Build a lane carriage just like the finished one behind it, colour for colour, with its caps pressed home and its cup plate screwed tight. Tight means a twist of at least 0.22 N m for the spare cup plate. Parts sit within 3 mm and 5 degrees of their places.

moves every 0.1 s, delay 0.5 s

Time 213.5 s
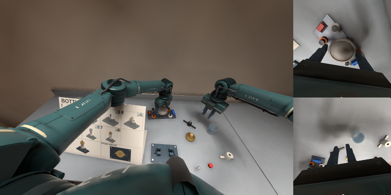C541 R587619344500600500553500415024e611551273 L526633367500600500581500559088e469559323 E515541

L500500499500500500500
L501500500500501500481
hold
L500500500500500500500
hold
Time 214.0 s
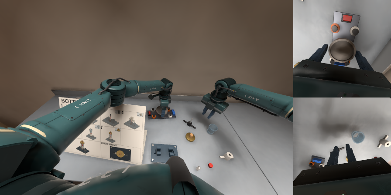C541 R587619344500600500553500415024e611551273 L526633367500600500503500600088e469559323 E515541

L500500500500512500500
L500500500500535500500
L500500500500549500500
L500500500500553499500
L500500500500554499500
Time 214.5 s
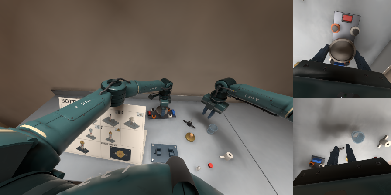C541 R587619344500600500553500415024e611551273 L526633367500600500504500600077e469559323 E515541

L500500500501555499500
L500500500501555499500
L500500500500554499500
L500500500500554498500
L501500500500554498500
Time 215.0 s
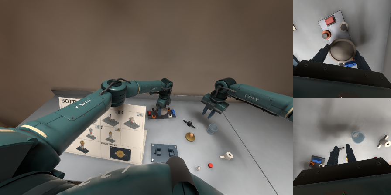C541 R587619344500600500553500415024e611551273 L526633367500600500564501577077e469559323 E515541

L501500500500554498500
L501500500499554498500
L501500500499554498500
L501500500499554498500
L501500500498554498500
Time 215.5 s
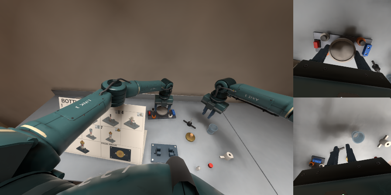C541 R587619344500600500553500415024e611551273 L526633367499600500599501483077e469559323 E515541

L501500500498554499500
L501501499498554499500
L501501499498555499500
L501501499498555500500
L501500499498554500500
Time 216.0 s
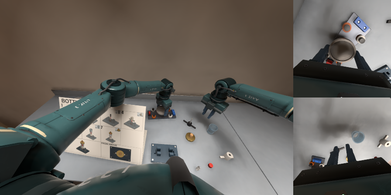C541 R587619344500600500553500415024e611551273 L526633367499600502535502406077e468559323 E515541

L501500499498554500500
L501500499499554501500
L501500499499554501500
L501500499500554501500
L500500499500554501500
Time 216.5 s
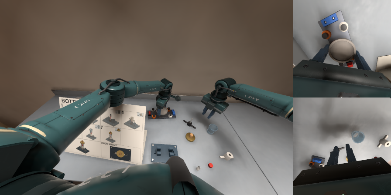C541 R587619344500600500553500415024e611551273 L526633367500600502436501423077e468559323 E515541

L500500499500554500500
L500500499500542500500
L500500499500520500500
hold
hold
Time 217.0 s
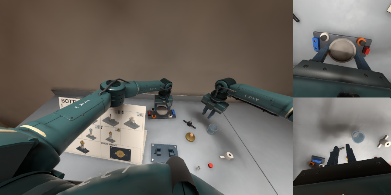C541 R587619344500600500553500415024e611551273 L526633367501600500401501516077e468559323 E515541

L500500499500499500511
hold
hold
hold
L499501500500496500500
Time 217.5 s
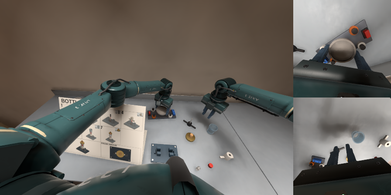C541 R587619344500600500553500415024e611551273 L526633367500600500427500569077e469559323 E515541

L500500500500479501500
L500500500500460501500
L500500500500451500500
L500500500500449500500
L500500500500450500500
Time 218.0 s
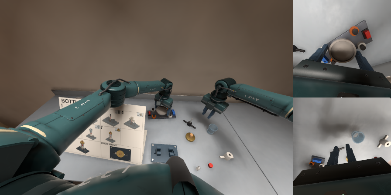C541 R587619344500600500553500415024e611551273 L526633367500600500427500568088e468559323 E515541

L500500500500450501500
L500500500500450501500
L500500500500450500500
L500500500500449500500
L500500500500450500500
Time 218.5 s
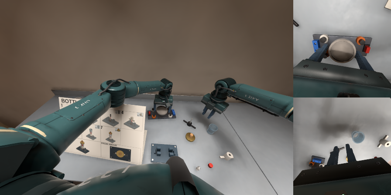C541 R587619344500600500553500415024e611551273 L526633367500600500400500503088e468560323 E515541

L500500500500450500500
L500500500500450500500
L500500500500450501500
L500500500500450501500e502497500
L500500500500449500500
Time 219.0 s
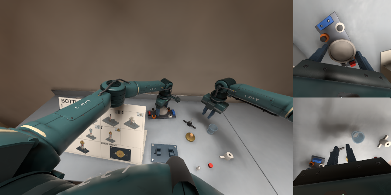C541 R587619344500600500553500415024e611551273 L526633367500600500441500419088e469560323 E515541

L500500500500449500500
L500500500500450500500
L500500500500450500500
L500500501500450501500
L500500500500450501500
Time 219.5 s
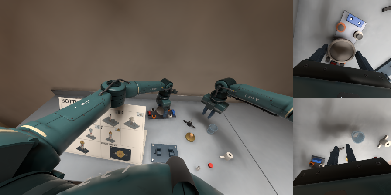C541 R587619344500600500553500415024e611551273 L526633367500600500533500405088e469559323 E515541

L500500499500450500500
L499500500500450500500
L500500501500450500500
L500500500500449501500
L500500500499449501500
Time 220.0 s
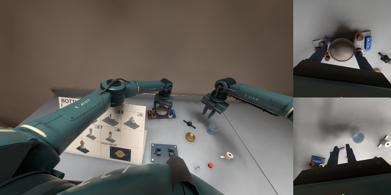C541 R587619344500600500553500415024e611551273 L526633367500600500594500465088e469559323 E515541

L500500500500450500500
L500500500500450500500
L500500500500453500500
L500500500500472500500
L500500500500491500500
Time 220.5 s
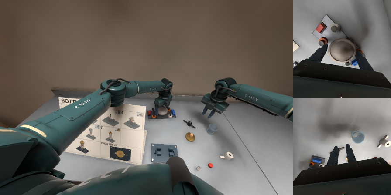C541 R587619344500600500553500415024e611551273 L526633367500600500576500565088e469559323 E515541

hold
L500500500500500500480
hold
hold
hold
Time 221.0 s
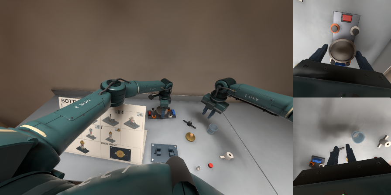C541 R587619344500600500553500415024e611551273 L526633367500600500504500600088e468559323 E515541

L500500500500504500500
L500500500500523500500
L500500500500544500500
L500500500500553500500
L500500500500554500500
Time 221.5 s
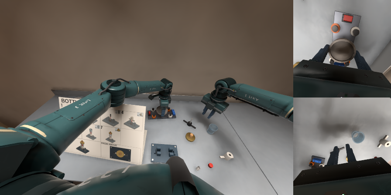C541 R587619344500600500553500415024e611551273 L526633367500600500503500600078e468559323 E515541

L500500500500554500500
L500500500500554499500
L500500500500554499500
L500500500500554499500
L500500500500554499500
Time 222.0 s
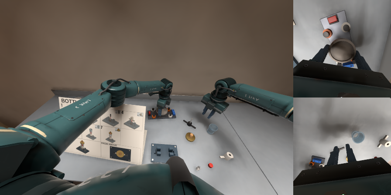C541 R587619344500600500553500415024e611551273 L526633367500600500547500589077e469559323 E515541

L501500500500554499500
L501500500500554499500
L501500500499555499500
L501500500499554499500
L501500500499554498500
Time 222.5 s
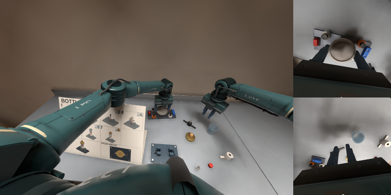C541 R587619344500600500553500415024e611551273 L526633367499600500600501494077e469559323 E515541

L501500500499554498500
L501500500499554499500
L501500499498554499500
L501500499498554499500
L501500499498554499500
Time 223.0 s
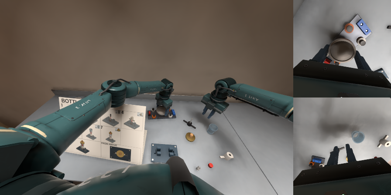C541 R587619344500600500553500415024e611551273 L526633367499600501545501411077e469559323 E515541

L501500499498555499500
L501500499498555500500
L501500499499554500500
L500500499499554500500
L500500499499554500500
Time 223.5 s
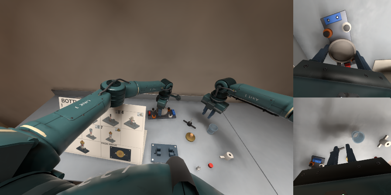C541 R587619344500600500553500415024e611551273 L526633367500600501446501416077e468559323 E515541

L500500499500554500500
L500500499500550500500
L500500499500531500500
L500500499500511500500
hold
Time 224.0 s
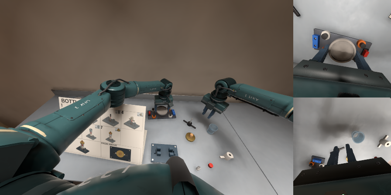C541 R587619344500600500553500415024e611551273 L526633367501600500400501505077e468560323 E515541

hold
hold
Le502493501
Le504488502
Le505488502
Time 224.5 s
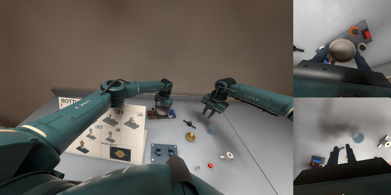C541 R587619344500600500553500415024e611551273 L526633367500600500427500568077e468560323 E515541

Le504489501
Le505490501
hold
hold
hold
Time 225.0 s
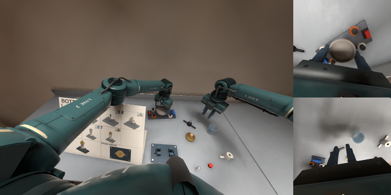C541 R587620344500600500553500415024e611551273 L526634367500600500427500568077e469557323 E515541

L500500499500500500510
hold
hold
hold
L500500501500499500500
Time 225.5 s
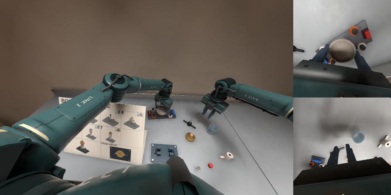C541 R587619344500600500553500416024e611551273 L526633367500600500427500568077e471553323 E515541

L500500501500486500500
L500500500500465500500
L500500500500452501500
L500500500500449501500e504495499
L500500500500449500500
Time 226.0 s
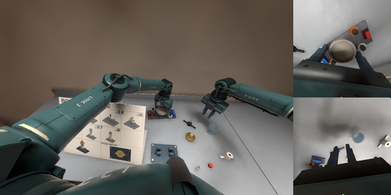C541 R587619344500600500553500415024e611551273 L526634367500600500427500568087e471553323 E515541

L500499500500449500500
L499500500500449500500
L500500500500449500500
L500500500500449500500
L501500500500449500500
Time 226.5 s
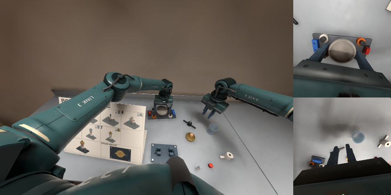C541 R587619344500600500553500415024e611551273 L526633367500600500400500500087e472552323 E515541

L500500500500449500500
L500500500500449501500
L500500500499449501500
L500500500500449500500
L500500500500448500500
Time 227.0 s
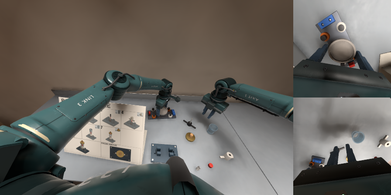C541 R587619344500600500553500415024e611551273 L526633367500600500445500416087e472551323 E515541

L500500500500448500500
L500500500500449501500
L500500500500449501500e499504500
L500500500500449500500
L499500500500449500500
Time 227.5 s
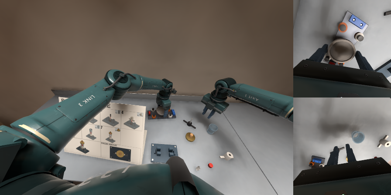C541 R587619344500600500553500415024e611551273 L526633367500600500540500408087e473550323 E515541

L500499501500449501500
L501500500500449501500
L500501500500448500500
L500500500500449500500
L499500500500463500500
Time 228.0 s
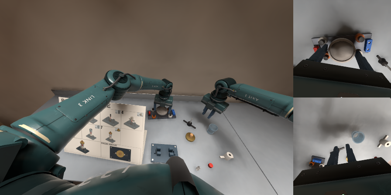C541 R587619344500600500553500415024e611551273 L526633367500600500598500483087e473550323 E515541

L500500499500483500500
L500500500
L500499500500500500481
L500500500
hold
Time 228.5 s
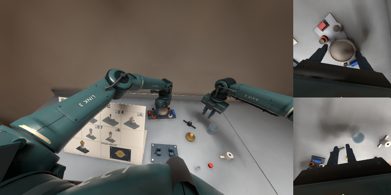C541 R587619344500600500553500415024e611551273 L526633367500600500571500571087e474549323 E515541

hold
L500500500500501500500
L500500500500514500500
L500501500500534500500
L500501500500546500500
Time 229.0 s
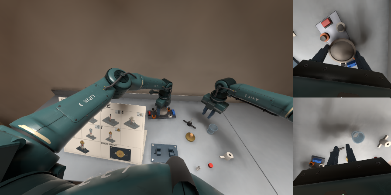C541 R587619344500600500553500415024e611551273 L526633367500600500565500576078e473549323 E515541

L500501500500549500500
L500501500500549500500
L500501500500549500500
L500501500500549499500
L500502500500549499500
L500502500500550499500
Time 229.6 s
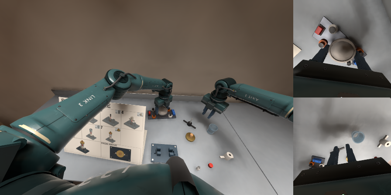C541 R587619344500600500553500415024e611551273 L526633367500600500591500541078e473550323 E515541

L501502500500550499500
L501502500500549499500
L501502500499549499500
L500502500499550499500
L500503500499550499500
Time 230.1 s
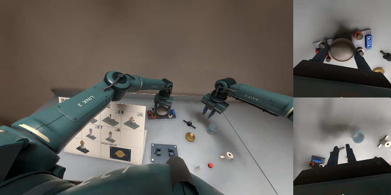C541 R587619344500600500553500415024e611551273 L526633367499600500587501450078e472552323 E515541

L500503500499549499500
L500503500499549499500
L501503500499549499500
L500503500498549499500
L500503499498549499500
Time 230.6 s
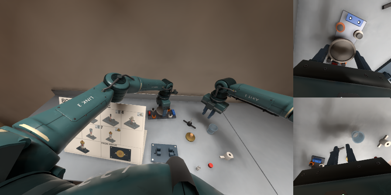C541 R587619344500600500553500415024e611551273 L526633367499600501509501400078e471553323 E515541

L500504500499550500500
L500504500499550500500
L500504500499549500500
L500504500499542500500
L500504500499531500500
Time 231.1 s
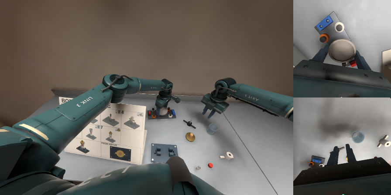C541 R587619344500600500553500415024e611551273 L526633367500600501424501434078e471554323 E515541

L500504500499522500500
L500504500500515500500
L500504500500510500500
L500504500500507500500
hold
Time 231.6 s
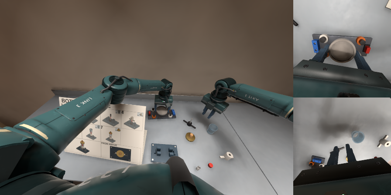C541 R587619344500600500553500415024e611551273 L526634367500600500402500519078e470556323 E515541

L500504500500503500500
hold
hold
L500504500500502500510
L500504500500501500509
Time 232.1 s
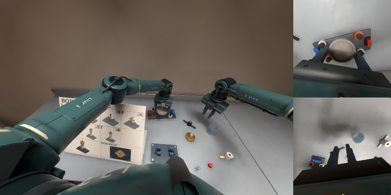C541 R587619344500600500553500415024e611551273 L526634367500600500410500543078e470556323 E515541

hold
L501500500500501500500
hold
hold
L499498500
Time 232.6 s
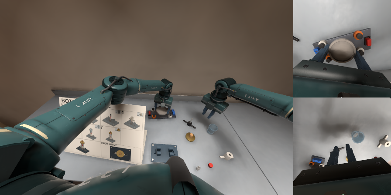C541 R587619344500600500553500415024e611551273 L526634367500600500410500544079e470556323 E515541

L499487500
L496475501500499500500e490480506
L483469503500496500500
L467469505500494500500
L456476506499494500500
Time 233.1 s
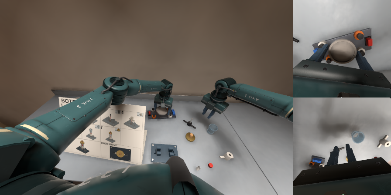C541 R587619344500600500553500415024e611551273 L526634367500600500411500545087e471556323 E515541

L451483507499493500500
L449486507499493500500
L451488507500494500500
L460491505500496500500
L471493504499497501500
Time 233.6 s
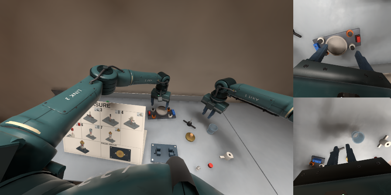C541 R587619344500600500553500415024e611551273 L518622368500600501409500541087e459546327 E515541

L485497502
L496499500
L499500500500500500500
hold
L500500500
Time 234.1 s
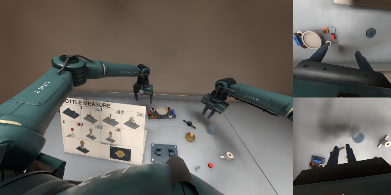C541 R587619344500600500553500415024e611551273 L493614372501600500405501530087e435539328 E515541

hold
hold
hold
hold
hold
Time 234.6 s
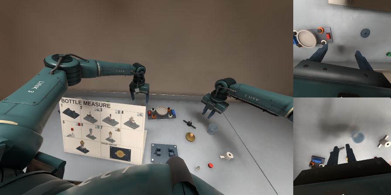C541 R587619344500600500553500415024e611551273 L489613372500600500404500529087e432539327 E515541

hold
hold
hold
hold
hold
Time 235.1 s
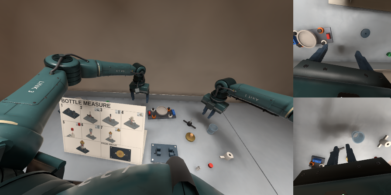C541 R587619344500600500553500415024e611551273 L489613372500600500404500529087e432539327 E515541

hold
hold
hold
hold
hold
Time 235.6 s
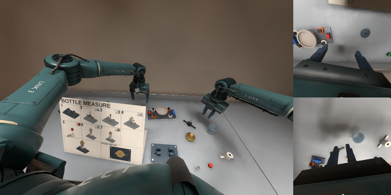C541 R587619344500600500553500415024e611551273 L489613372500600500404500529087e432539327 E515541

done
